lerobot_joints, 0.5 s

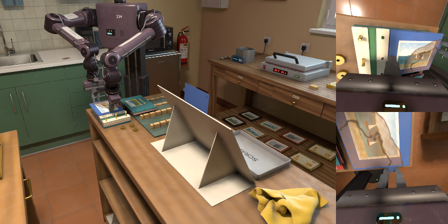R joints 91 7 -114 88 -66 1 121, 440 9 45, 0 0 -100, 77 -64 0, 16. L joints 90 27 -116 64 -66 31 89, 542 170 56, -22 -26 -94, -60 -72 34, 0. Torso joints 830. Base. Camera 1556 823 603, -85 -29 -43, -32 95 0
{"right_j1.pos": 90.7, "right_j2.pos": 7.2, "right_j3.pos": -114.1, "right_j4.pos": 88.3, "right_j5.pos": -66.1, "right_j6.pos": 1.2, "right_j7.pos": 121.2, "right_grip.pos": 15, "left_j1.pos": 89.6, "left_j2.pos": 26.9, "left_j3.pos": -116.0, "left_j4.pos": 63.9, "left_j5.pos": -66.3, "left_j6.pos": 30.6, "left_j7.pos": 89.2, "left_grip.pos": 0, "t1.pos": 830.1, "forward.pos": 0.0, "left.pos": 0.0, "turn_left.pos": 0.0}

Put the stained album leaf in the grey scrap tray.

{"right_j1.pos": 90.7, "right_j2.pos": 8.0, "right_j3.pos": -114.1, "right_j4.pos": 89.5, "right_j5.pos": -65.9, "right_j6.pos": 0.6, "right_j7.pos": 121.4, "right_grip.pos": 6, "left_j1.pos": 88.7, "left_j2.pos": 26.5, "left_j3.pos": -116.1, "left_j4.pos": 63.0, "left_j5.pos": -65.7, "left_j6.pos": 30.4, "left_j7.pos": 89.0, "left_grip.pos": 1, "t1.pos": 830.0, "forward.pos": 0.0, "left.pos": 0.0, "turn_left.pos": 0.0}
